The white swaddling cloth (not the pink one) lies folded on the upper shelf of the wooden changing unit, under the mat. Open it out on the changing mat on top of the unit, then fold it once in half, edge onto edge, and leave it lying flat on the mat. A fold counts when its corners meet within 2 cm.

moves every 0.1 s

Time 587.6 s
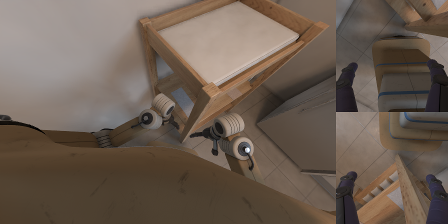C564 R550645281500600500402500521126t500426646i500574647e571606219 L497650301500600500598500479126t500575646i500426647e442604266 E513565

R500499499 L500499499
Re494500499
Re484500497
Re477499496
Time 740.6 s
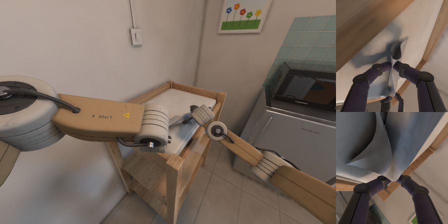C532 R541591391510550586447430547000t500496645i500508648e583585299 L491591350497562579454429554000t500509645i500492645e447523286 E490533

hold
hold
hold
hold
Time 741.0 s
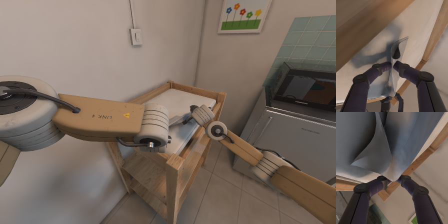C532 R541591391510550586447430547000t500496645i500508648e583585299 L491591350497562579454429554000t500509645i500492645e447523286 E490533

hold
hold
hold
hold
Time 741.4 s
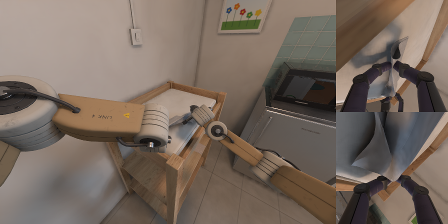C532 R541591391510550586447430547000t500496645i500508648e583585299 L491591350497562579454429554000t500509645i500492645e447523286 E490533

hold
hold
hold
hold
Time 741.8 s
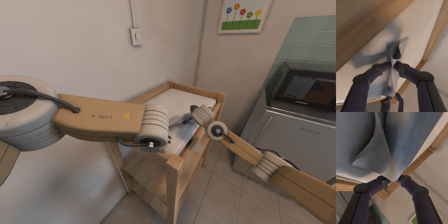C532 R541591391510550586447430547000t500496645i500508648e583585299 L491591350497562579454429554000t500509645i500492645e447523286 E490533

hold
hold
hold
hold
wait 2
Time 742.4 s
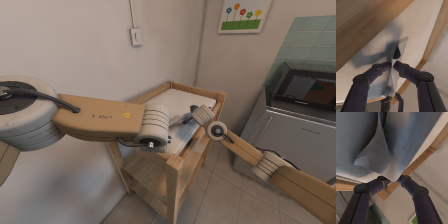C532 R541591391510550586447430547000t500496645i500508649e583585299 L491591350497562579454429554000t500509645i500492645e447523286 E490533

hold
hold
hold
hold
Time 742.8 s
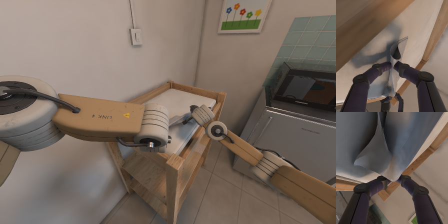C532 R541591391510550586447430547000t500496645i500508649e583585299 L491591350497562579454429554000t500509645i500492645e447523286 E490533

hold
hold
hold
hold
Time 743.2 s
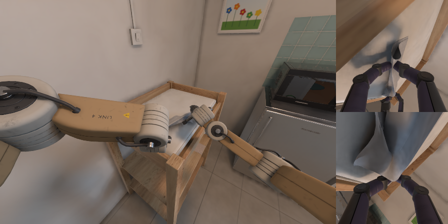C532 R541591391510550586447430547000t500496645i500508649e583585299 L491591350497562579454429554000t500509645i500492645e447523286 E490533

hold
hold
hold
hold
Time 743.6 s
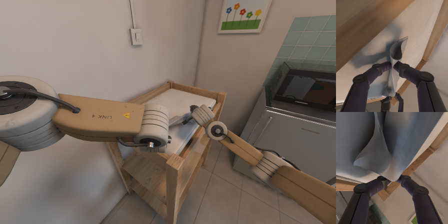C532 R541591391510550586447430547000t500496645i500508649e583585299 L491591350497562579454429554000t500509645i500492645e447523286 E490533

Li500518491
hold
R499495499499500499500 L499496499499500499500
R497486500496500497500 L499486498496499496500
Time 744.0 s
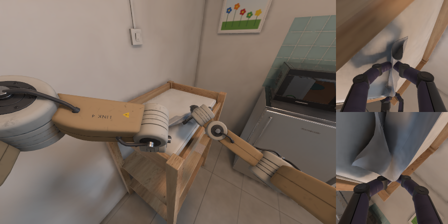C532 R541591391510550586447430547000t500496645i500508649e583585299 L491591350497562578454429554000t500509645i500492645e446523286 E490533

R495476500493499494500 L498476497492498493500
R495470500491498492500 L497470496489498491500e483480496
R495468499490497491500 L498468496487498489500e483476493
R496473498490495490500 L500473495487497488500t500485493i500521489e485483494
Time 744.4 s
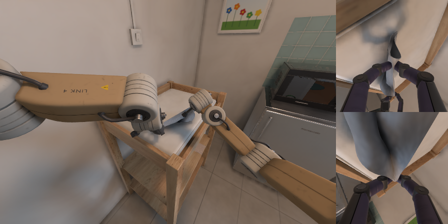C532 R540580392513560579438443554000t500496645i500508649e573579304 L491580349504573568444445562000t500509645i500493645e440514284 E490533

R497477498490493490500 L501477494487497487500t500487494i500519491e486491497
R497480498491492490500 L501481493486497487500i500518491
R497482496491491490500 L500483493486497487500t500485493i500521489
R498485496492490490500 L501485492487497487500t500487494i500518491e489495498
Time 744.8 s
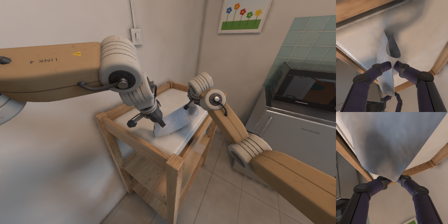C532 R539572391514568572424461552000t500496645i500508649e566573308 L492572346516584553432470567000t500509645i500492645e435511282 E490533

R499488496492490490500 L501488492487498487500e489496498
R499491496492491489500 L501492492487498486500e488500500
R499494496492492489500 L502495493487498486500t500487493i500520490e488508503
R500495496493492489500 L501497493488499487500t500487494i500520490e489511505
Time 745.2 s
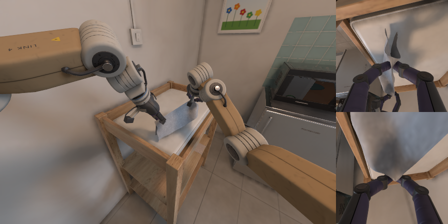C532 R538569390515574566414477545000t500496645i500508648e561568309 L493569343529587539427494568000t500508645i500492646e430510282 E490533

R500497495493492488500 L501498493488499487500t500488494i500519490
R500497495493492487500 L502498493488498486500
R500497495493493487500 L503499493487498486500
R501498495494493486500 L502499493487499486500t500487494i500519490
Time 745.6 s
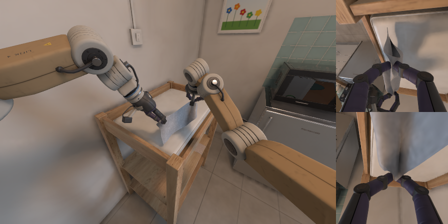C532 R539568388522578559406500535000t500496645i500508648e559563310 L495568340548585522427524564000t500508645i500492645e425516284 E490533

R501498495494493486500 L503499493488499487500t500488494i500519491
R501498496495494488500 L502500494490498488500
R501498496496496491500 L502500495493499491500
L501499496496500495500
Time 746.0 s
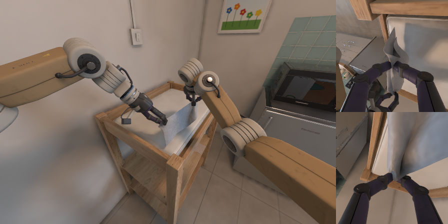C533 R540568387531577556405520526000t500496645i500508648e558560311 L496568338562578511432546557000t500508645i500493646e421521285 E490533

hold
L500499498
R500499498500499500500
hold
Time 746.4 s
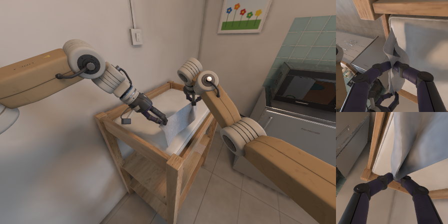C532 R539568386531577555405521525000t500496646i500508648e558560311 L496568338563577510433547557000t500508645i500493646e421522286 E490533

R500499499
hold
hold
L500499497
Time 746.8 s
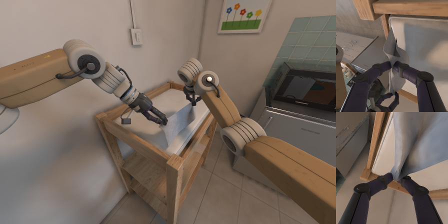C532 R539568387531577555405521524000t500495646i500508648e558560311 L496568338563577510433547557000t500508645i500493646e421522286 E490533

hold
hold
hold
hold
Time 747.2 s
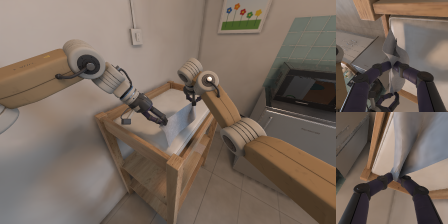C532 R539568387531577555405521525000t500495646i500508648e558560311 L497568338563577510433547557000t500508645i500493646e421522286 E490533

hold
hold
Lt500486493i500520489
Lt500487494i500519491
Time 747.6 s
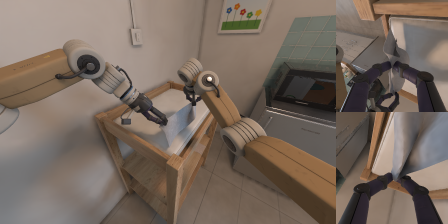C532 R539568387531577555405521525000t500495646i500508648e558560311 L497568338563577510433547557000t500508645i500493646e421522286 E490533

hold
hold
hold
Li500519490
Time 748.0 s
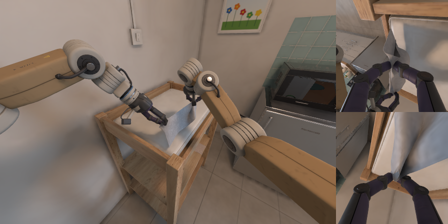C532 R539568387531577555405521525000t500495646i500508648e558560311 L497568338563577510433547557000t500508645i500493646e421522286 E490533

hold
hold
hold
hold
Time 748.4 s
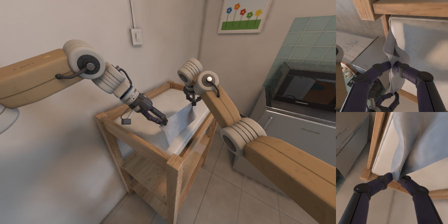C532 R539568387531577555405521525000t500495646i500508648e558560311 L497568338563577510433547557000t500508645i500493646e421522286 E490533

hold
hold
hold
hold
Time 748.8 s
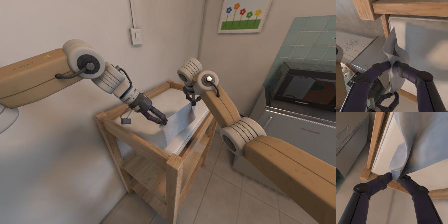C532 R539568387531577555405521525000t500495646i500508648e558560311 L497568338563577510433547557000t500508645i500493646e421522286 E490533

hold
hold
hold
hold
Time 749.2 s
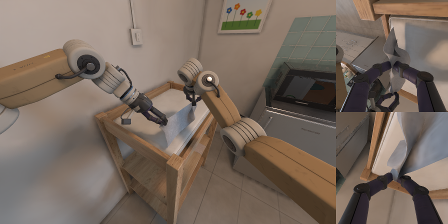C532 R539568387531577555405521525000t500495646i500508648e558560311 L497568338563577510433547557000t500508645i500493646e421522286 E490533

hold
hold
hold
hold
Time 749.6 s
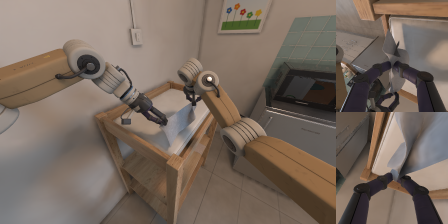C532 R539568387531577555405521525000t500495646i500508648e558560311 L497568338563577510433547557000t500508645i500493646e421522286 E490533

hold
hold
hold
hold
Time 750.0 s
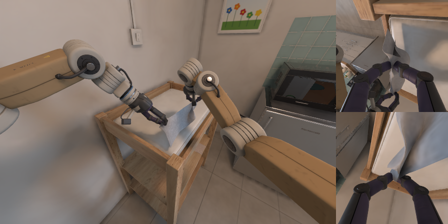C532 R539568387531577555405521525000t500495646i500508648e558560311 L497568338563577510433547557000t500508645i500493646e421522286 E490533

hold
hold
hold
hold
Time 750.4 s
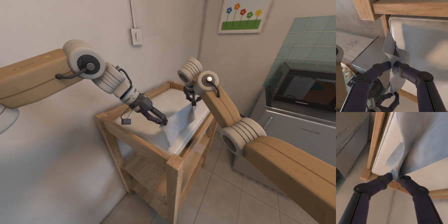C532 R539568387531577555405521525000t500495646i500508648e558560311 L497568338563577510433547557000t500508645i500493646e421522286 E490533

hold
hold
hold
hold
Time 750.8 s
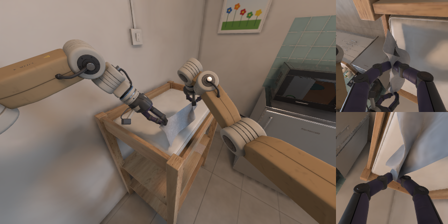C532 R539568387531577555405521525000t500495646i500508648e558560311 L497568338563577510433547557000t500508645i500493646e421522286 E490533

hold
hold
hold
hold
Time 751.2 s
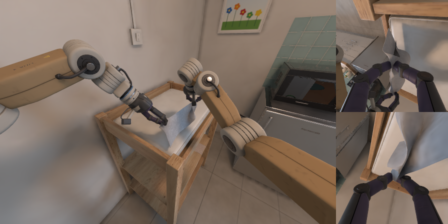C532 R539568387531577555405521525000t500495646i500508648e558560311 L497568338563577510433547557000t500508645i500493646e421522286 E490533

hold
hold
hold
hold
